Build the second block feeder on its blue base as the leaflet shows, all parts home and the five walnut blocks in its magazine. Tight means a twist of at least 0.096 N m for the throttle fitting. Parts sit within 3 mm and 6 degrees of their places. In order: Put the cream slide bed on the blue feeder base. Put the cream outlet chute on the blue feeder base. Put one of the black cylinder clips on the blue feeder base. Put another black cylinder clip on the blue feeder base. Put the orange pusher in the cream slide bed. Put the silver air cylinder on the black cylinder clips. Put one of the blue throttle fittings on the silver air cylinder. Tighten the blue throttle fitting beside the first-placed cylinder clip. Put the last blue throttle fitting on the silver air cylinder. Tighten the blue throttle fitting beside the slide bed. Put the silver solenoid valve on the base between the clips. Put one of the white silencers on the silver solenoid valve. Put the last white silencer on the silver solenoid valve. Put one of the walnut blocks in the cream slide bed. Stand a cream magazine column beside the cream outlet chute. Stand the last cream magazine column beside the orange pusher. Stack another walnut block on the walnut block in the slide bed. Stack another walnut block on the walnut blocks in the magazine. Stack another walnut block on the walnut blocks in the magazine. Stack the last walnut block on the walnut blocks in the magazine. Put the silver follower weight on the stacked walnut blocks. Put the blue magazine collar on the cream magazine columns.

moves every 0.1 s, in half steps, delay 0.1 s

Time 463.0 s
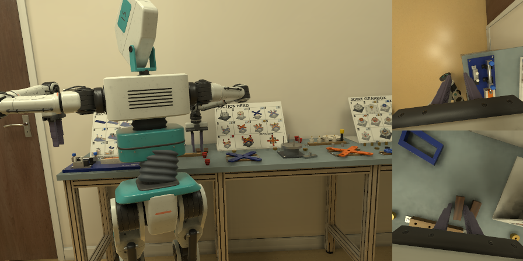C511 R500608658500600500600500510036e560522618 L335569577501600500503500600038e317514505

R500500500
hold
hold
hold
hold
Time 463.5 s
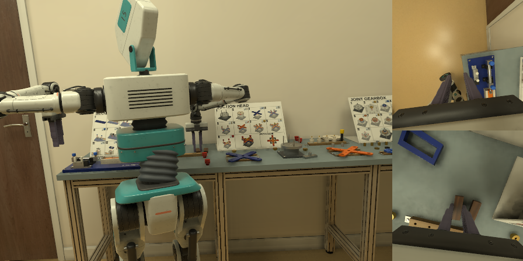C511 R500608658500600500600500510024e560522618 L335569577501600500503500600038e317514505

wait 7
R500478500
R498454498500502500500e506478498
R488432490500510500500 Le500500500
R478420480500518500500
R470416477500522500500
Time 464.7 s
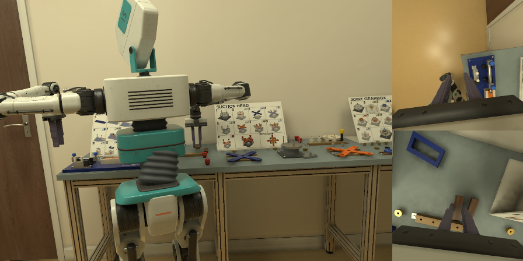C511 R498596657500600501600500505024e561516617 L335568577501600500503500600038e317514505

R465418473498524500500
R463422471498526500500
R459434469500526500500
R451458471500528500500
R443482473498532500500
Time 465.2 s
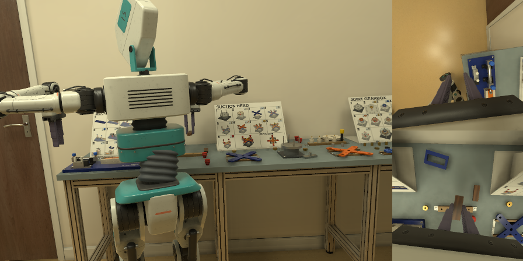C511 R488576649500600501598501480024e556511621 L335569577501600500503500600038e317514505

R439494473498532500500
R439496475500532500500
R439496475500532502500
R439494475500532502500
R439494475500530502500
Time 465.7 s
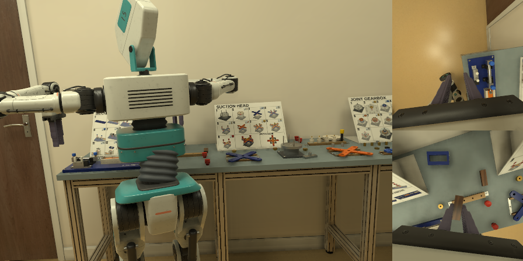C511 R471574642500600500587500451024e543509630 L335569577501600500503500600038e317514505

R439494475500530502500
R441494475500532500500
R441494475500532500500
R439496473500532502500
R439496473500532502500e442486513
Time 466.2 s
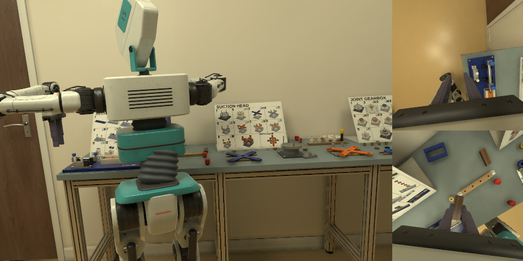C511 R454572635500600501569500427024e527507636 L335569577501600500503500600038e317514505

R439496473500532500500
R441496475500532500500
R441496475500530502500
R439494473500530502500
R437494473500532502500
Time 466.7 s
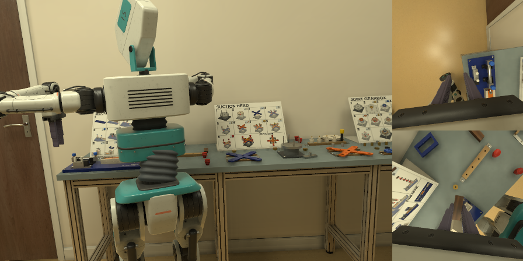C511 R437571627500600500544500410024e510504638 L335569577501600500503500600038e317514505

R437494473500532502500
R439494473500532500500
R441496473500532500500
R439498473500532502500
R439500471500530502500
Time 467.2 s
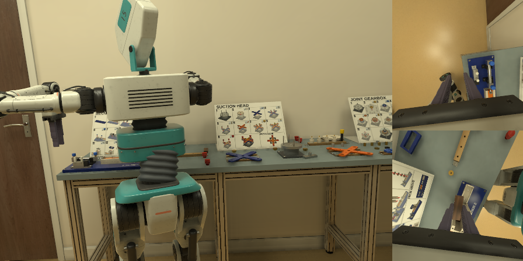C511 R420570620501600500514500401024e492502636 L335569577501600500503500600038e317514505

R447510471500520500500
R461520475502512500500
R476518484502508502500
R488510490
R496504494
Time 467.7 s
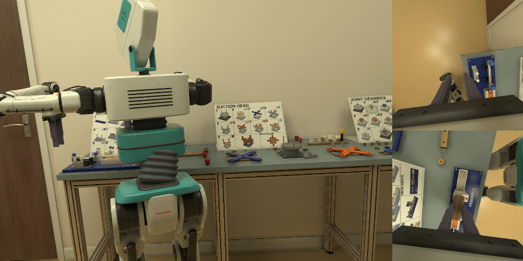C511 R409573614500600501499501400024e482503633 L335569577501600500503500600038e317514505

hold
hold
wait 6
R500502500
R498504498498500500500
R498506498
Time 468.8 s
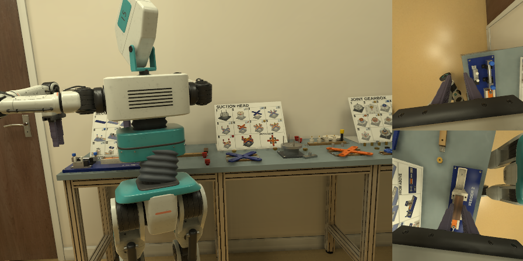C511 R409574613500600501499501400024e482504633 L335569577501600500503500600038e317514505

R500506500
R502504500
R502504500
R500506500
R500508500
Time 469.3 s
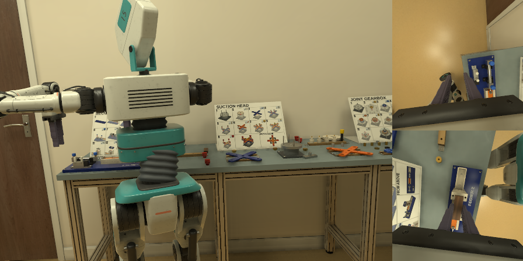C511 R409575613500600500499500400024e482505634 L335569577501600500503500600038e317514505

R500508500
R500508500
R500510500
R500512500
R498512500
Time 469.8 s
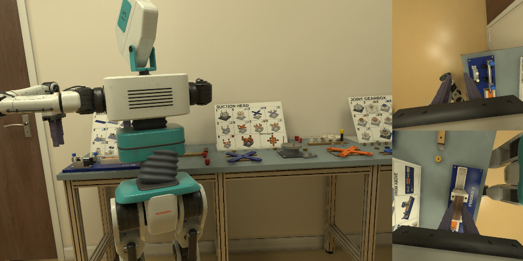C511 R409578613500600500499500400024e482506634 L335569577501600500503500600038e317514505

R498510500
R500510500
R500510500
R500510500
R500512500
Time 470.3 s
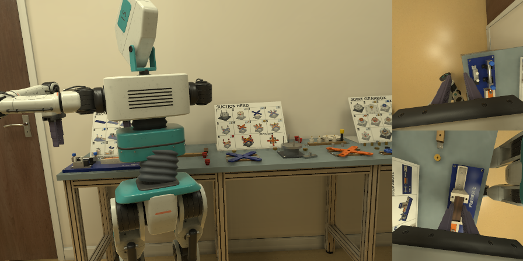C511 R409581613500600500499500400024e481508634 L335569577501600500503500600038e317514505

R500512500
R500510500
R500510500
R500512500
R500512500
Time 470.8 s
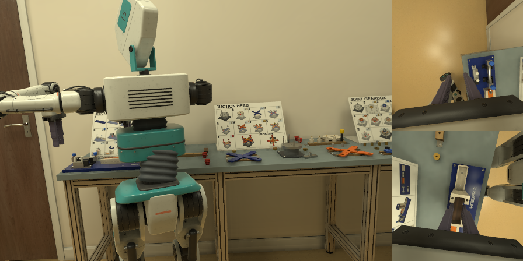C511 R409584613500600500499500400024e481509634 L335569577501600500503500600038e317514505

R500510500
R500510500
R500512500
R500512500
R500510500
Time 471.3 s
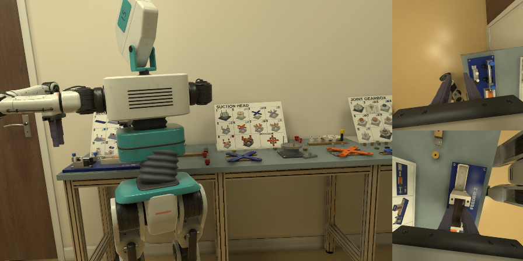C511 R409587613500600500499500400024e481511634 L335569577501600500503500600038e317514505

R500510500
R500510500
R500510500
R500508500
R500506500
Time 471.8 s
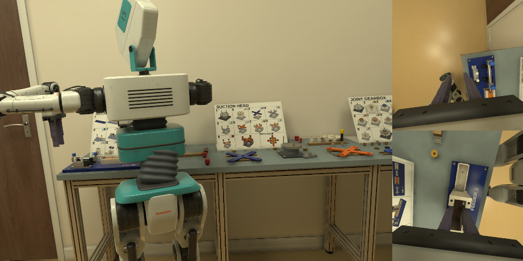C511 R409590613500600500499500400024e481512634 L335569577501600500503500600038e317514505

R500506500
R500506500
hold
R500500500
hold
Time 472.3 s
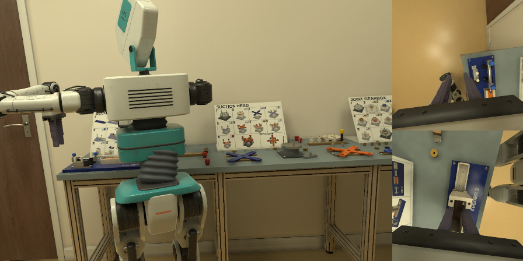C511 R409590613500600500499500400024e481513634 L335569577501600500503500600038e318514505

hold
hold
hold
hold
R500502500500500500514
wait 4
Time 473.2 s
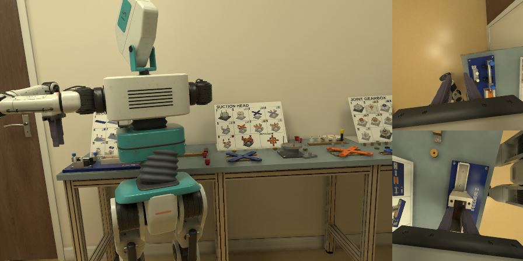C511 R409591613500600500499500400035e481513634 L335569577501600500503500600038e317514505

hold
R500498498
R500486498
R500472500
R500456502
R500444500
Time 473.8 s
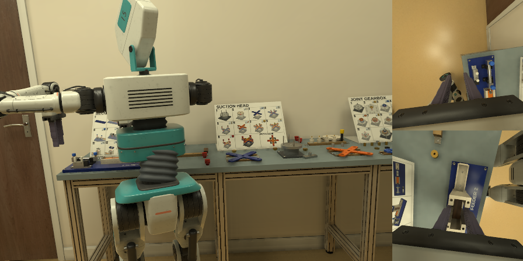C511 R409586613500600500499500400038e481510634 L335569577501600500503500600038e317514505

R500438500
R500438500
R500458500
hold
hold
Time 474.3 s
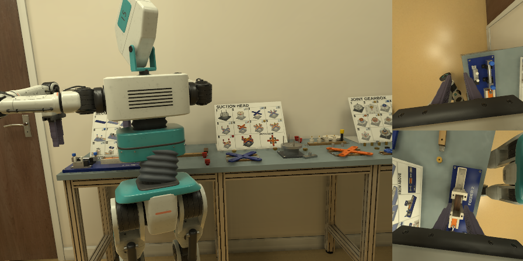C511 R409572613500600500499500400038e482504633 L335569577501600500503500600038e317514505

hold
R500500500
hold
R514496512500496500500
R530492523500488500500
R551492533500478500500
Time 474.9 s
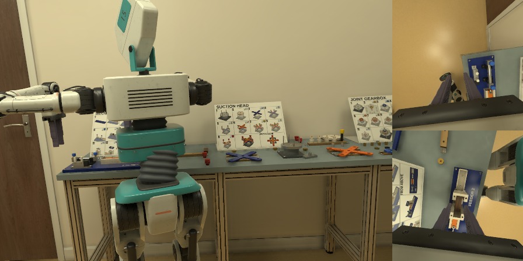C511 R412572616500600500503500400038e485503635 L335569577501600500503500600038e317514505

R565496539500472500500
R571504539500470500500
R571510533500470500500
R571512529500470498500
R571512527500470498500
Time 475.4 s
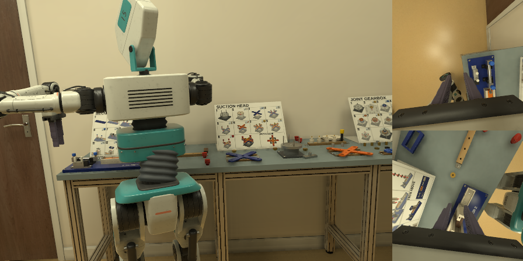C511 R431573625499600500531500405038e506506638 L335569577501600500503500600038e318514504

R571512527500470498500
R571512527500470500500
R571512527500468500500
R569514527500468498500
R569514527500470498500
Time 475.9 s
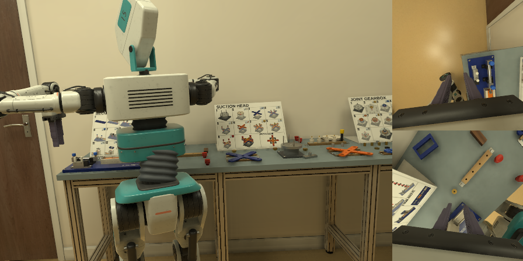C511 R450576632499600500558501419038e526509636 L335569577501600500503500600038e318514504

R571514527500470498500
R571512529500470498500e568502477
R571512529500470500500
R571512527500470500500
R571514527500468498500
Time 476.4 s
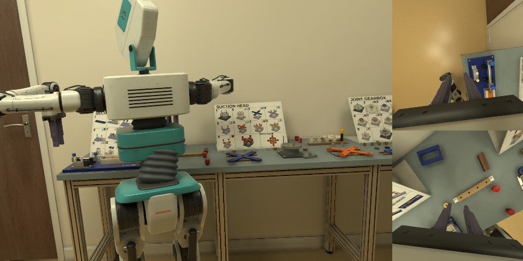C511 R470580640499600500579501439038e545512629 L335569577501600500503500600038e318513504

R569512527500468498500
R569512527500470498500
R571512529500470500500
R571514529500470500500
R571514527502468498500
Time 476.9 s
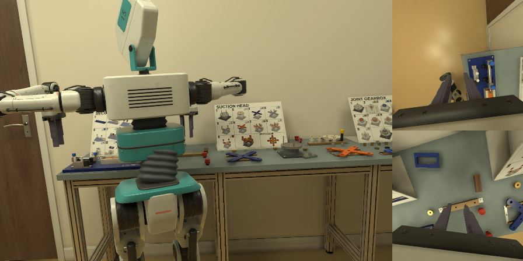C511 R490584647499600499593501465038e560514619 L335569577501600500503500600038e318513504

R571514527502468498500
R567524529500472500500
R565538529500476500500
R557554527500480498500
R545566525500486498500
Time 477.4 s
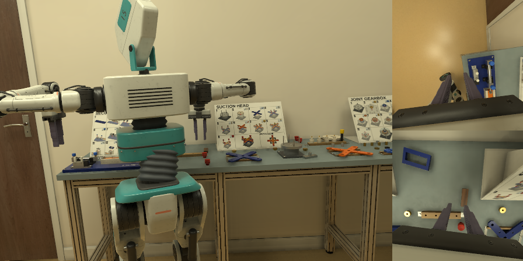C511 R508593655499600499599501489038e568517610 L335569577501600500503500600038e318513504

R528564517502492500500
R514554508502496500500
R504540502
R500530502
R500522500e496498506
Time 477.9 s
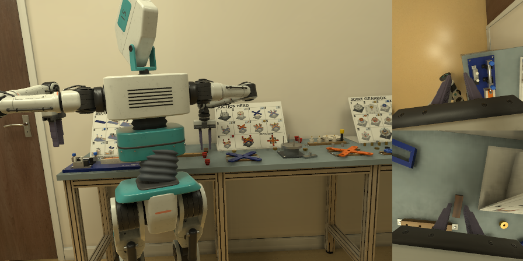C511 R512606657500600500600500493038e567520610 L335569577501600500503500600038e318513504

R500514500
hold
hold
R500500500500500500462
hold
hold
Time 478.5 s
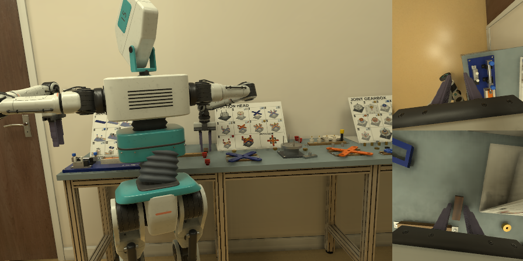C511 R512608657500600500600500493038e567520611 L335569577501600500503500600038e317514505

hold
hold
hold
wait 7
R500480500
R496456498500502500500
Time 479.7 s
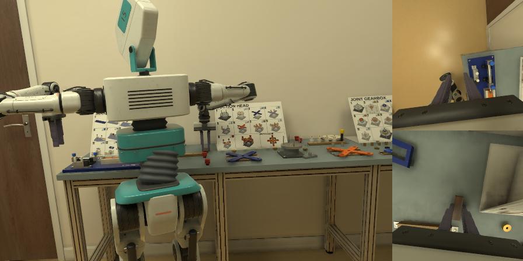C511 R512606657500600500600500493024e567519610 L335569577501600500503500600038e317514505

R488434488500510500500
R478422480500516500500
R471420475498520500500
R467422473498524500500
R463426473498526500500
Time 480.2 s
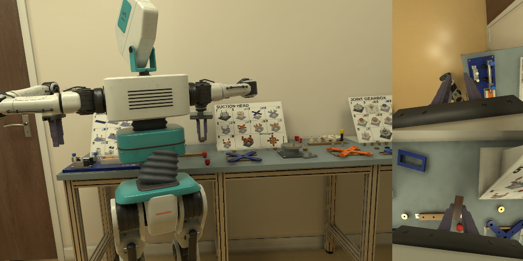C511 R506586652499600501597501477024e568515610 L335569577501600500503500600038e317514505

R457434471498526500500
R443456469498528500500
R429480471500530500500
R423492474500530500500e455486545
R423494474500530500500 Le500496498
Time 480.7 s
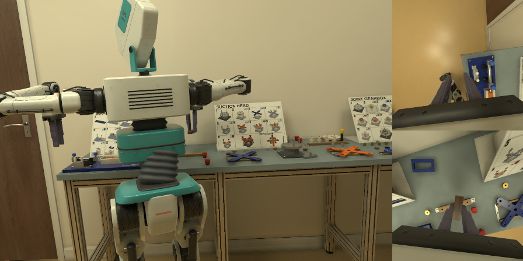C511 R489575644500600500588500452024e559511619 L335568577501600500503500600038e318513505

R423494472500530502500e447488541
R423494472498532502500
R421490474500532502500
R421494472500532502500
R421494472500530502500
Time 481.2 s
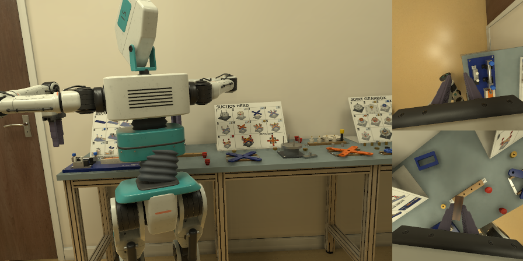C511 R467574636500600500569500428024e542509630 L335569577501600500503500600038e318514505

R421494472500530500500e425484530
R421494474500532500500
R421494472500532502500
R421494472500530502500
R423494472500530502500
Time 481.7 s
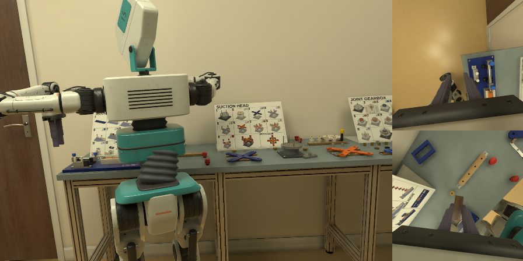C511 R446572629500600500545500411024e520505637 L335569577501600500503500600038e317514505

R423494472500530502500
R423494472500532502500
R421494472500532502500
R421494472500530502500
R421496470500530500500e420486486
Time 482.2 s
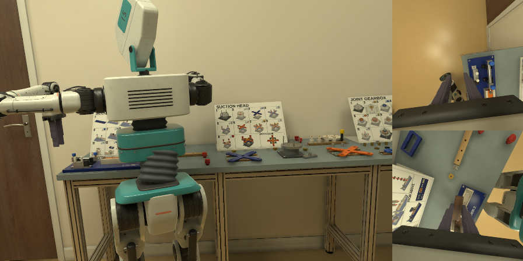C511 R424570621500600500517500401024e498503637 L335569577501600500503500600038e317514505

R425500469500528500500
R441510471502520502500
R459520475502512502500
R476518482500508502500
R488510492
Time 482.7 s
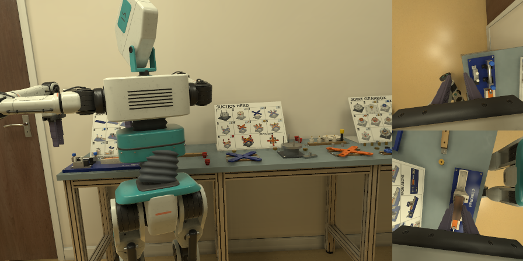C511 R409573614500600501499501400024e482503633 L335569577501600500503500600038e317515505

R496504496
hold
hold
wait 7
R500504500
R500506500
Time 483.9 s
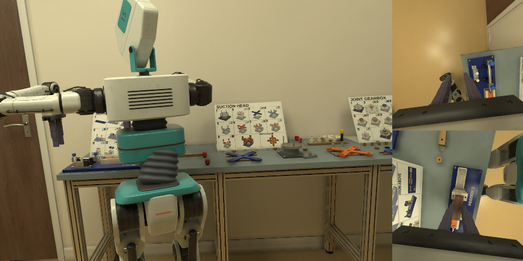C511 R409574613500600500499500400024e482503633 L335569577501600500503500600038e317515505

R500506498
R500506498
R500506500
R500506500
R500506500
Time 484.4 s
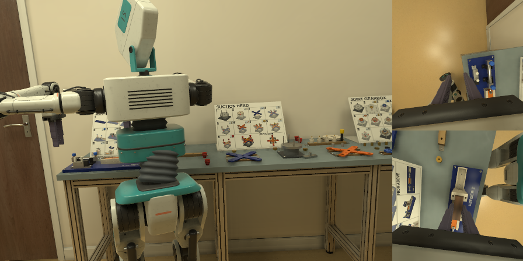C511 R409576613500600500499500400024e482504633 L335569577501600500503500600038e317515505

R500506500
R500508500
R500510500
R500512500
R500512500
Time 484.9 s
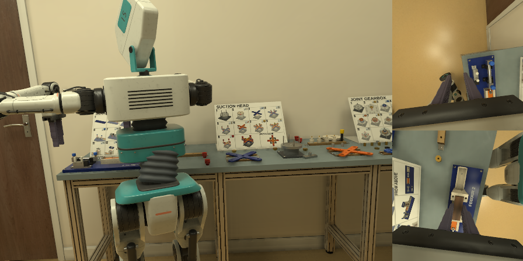C511 R409578613500600500499500400024e482505634 L335569577501600500503500600038e317515505

R500510500
R500510500
R500512500
R500512500
R500510500
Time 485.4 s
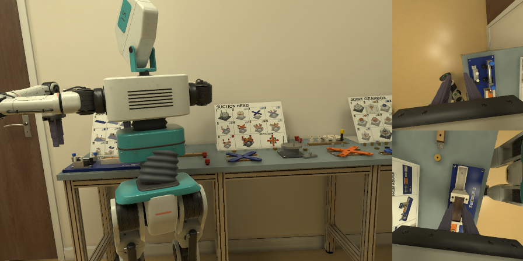C511 R409581613500600500499500400024e481507634 L335569577501600500503500600038e317515505

R500510500
R500512500
R500512500
R500510500
R500510500
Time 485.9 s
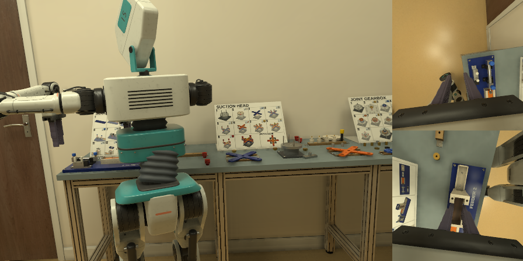C511 R409584613500600500499500400024e481509634 L335569577501600500503500600038e317515505

R500510500
R500510500
R500508500
R500506500
R500506500
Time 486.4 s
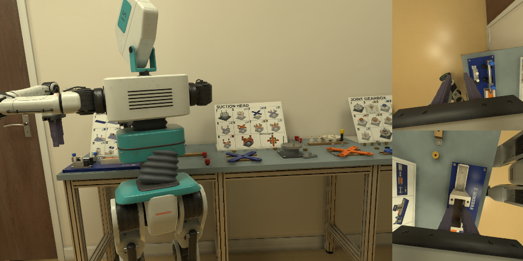C511 R409587613500600500499500400024e481510634 L335569577501600500503500600038e317515505

R500508500
R500500500
hold
hold
hold
hold
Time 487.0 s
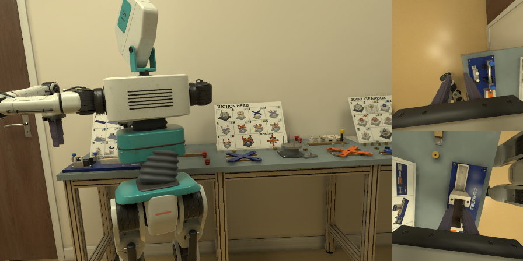C511 R409587613500600500499500400024e481510634 L335569577501600500503500600038e317515505

hold
R500502500500500500520
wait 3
R500500500
hold
R500498500
R500488500
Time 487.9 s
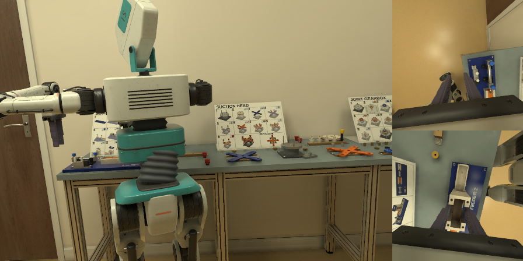C511 R409587613500600500499500400044e481510634 L335569577501600500503500600038e317515505

R502472500
R502456500
R500442500
R498446502
R500462502
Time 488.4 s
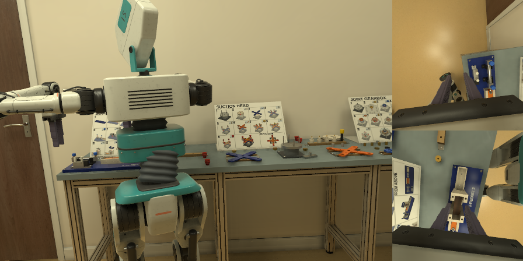C511 R409575613500600501499501400044e482504633 L335569577501600500503500600038e317515505

R500482500
R500494500
hold
hold
R524500506500500498486
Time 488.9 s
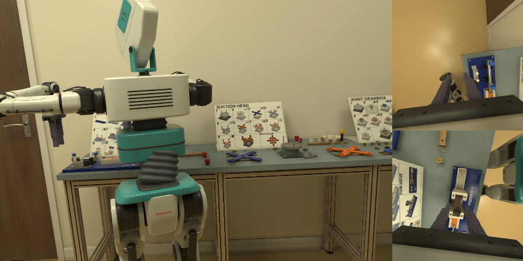C511 R409572613500600500499500400044e482502633 L335569577501600500503500600038e317515505

R552498511
R578494516500498500500
R594492520500496500500
R602494522498496500500
R602496520498496498500
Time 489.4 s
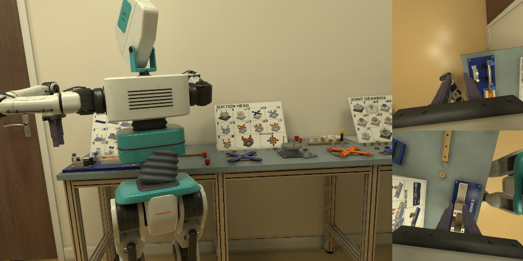C511 R431571618499600501501501400030e504502637 L335569577501600500503500600038e317515505

R602496520
R602496520500496498500
R604496516500496498500
R604498512498496498500e605502470
R604498508498496498500
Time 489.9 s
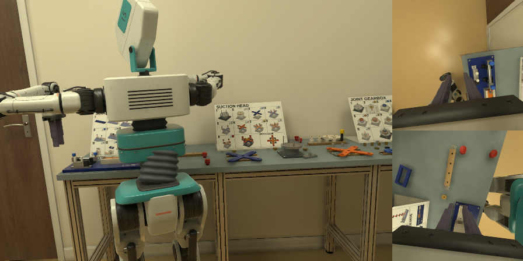C511 R459570623499600500505501400030e534504633 L335569577501600500503500600038e317515505

R606498506500496498500
R604498506500496498500
R604500506500496496500
R604500506500496498500
R606500506500496498500
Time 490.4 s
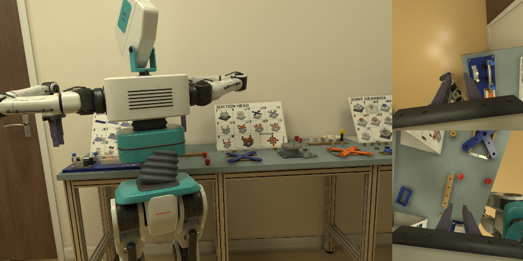C511 R488569624499600501509501400030e563509615 L335569577501600500503500600038e317515505

R608500506498496498500
R606498504498496498500
R604498498500496498500
R604500490500496498500
R604502484500496498500
